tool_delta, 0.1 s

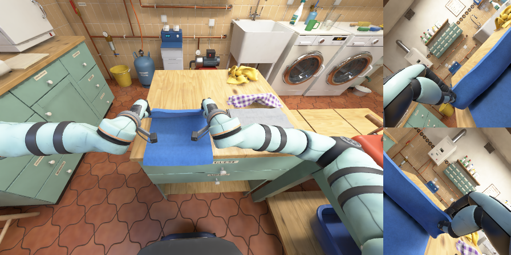R 55 346 372, -7 83 55, -11 -56 82, 0, tips 14 35 103, 17 47 106, 4 46 105. L -157 339 354, 2 83 55, -3 55 -83, 0, tips 10 -36 105, 15 -36 103, 6 -42 107. Base. Head -3 34. Camera 1241, 1 77 64, 100 -1 0

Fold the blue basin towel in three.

R500485504498501500500t501513494i499488495m500496498 L500517505503500500500t505479491i501507497m498510495 E500501
